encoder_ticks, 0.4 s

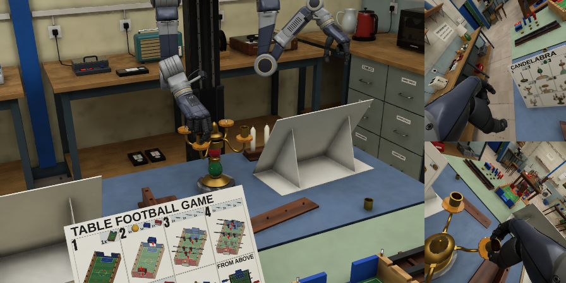R joints 13 11 3 96 19 -76 -33, 492 -251 237, 0 -1 -100, 96 29 0, 20, tips 14 29 124, 24 65 125, 6 64 124, -10 42 58, -21 40 52. L joints -11 12 68 134 8 -106 -27, 302 401 368, 1 0 -100, -88 -47 0, 43, tips 15 -7 124, 15 -87 126, 6 -44 74, -10 -40 66, -21 -39 60. Torso joints 836. Base. Camera 1809 -740 811, -85 34 -39, 38 92 -3
2199,2175,2083,3139,2265,1186,1672,20,14,29,124,24,65,125,6,64,124,-10,42,58,-21,40,52,1922,2183,2826,3573,2141,843,1736,43,15,-7,124,15,-87,126,6,-44,74,-10,-40,66,-21,-39,60,836,0,0,2048

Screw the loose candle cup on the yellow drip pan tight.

2058,2145,2031,3169,1844,1201,2371,5,18,45,120,23,58,123,6,58,123,-10,42,56,-22,42,51,1922,2185,2824,3571,2138,844,1737,43,15,-7,124,15,-87,126,6,-44,74,-10,-40,66,-21,-39,60,836,0,0,2048
